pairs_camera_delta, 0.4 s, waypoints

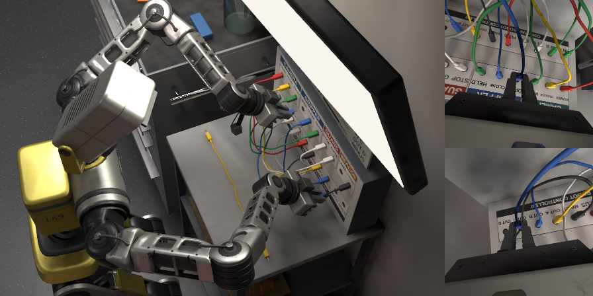R 256 129 1720, 69 14 71, -37 -77 52, 12. L 171 -96 1751, 70 14 70, -38 -76 53, 12. Base. Camera 1603, -1 -56 -83

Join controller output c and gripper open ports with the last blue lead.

R: position x=+7 y=-2 z=+2 rotation rx=-0.1 ry=+0.1 rz=-0.7 grip=-12 | L: position x=+8 y=-1 z=+3 rotation rx=+0.0 ry=-0.1 rz=-0.1 grip=-12
